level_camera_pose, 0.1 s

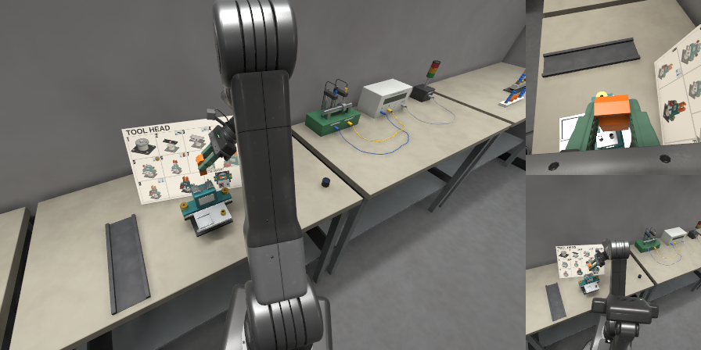R -193 482 570, -72 65 -27, -36 -1 93, 32. Base. Camera 736, 0 68 73, 100 0 0
R452620393428565473464499593032 B500500500

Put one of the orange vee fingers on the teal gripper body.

R446622385431564465454500589000
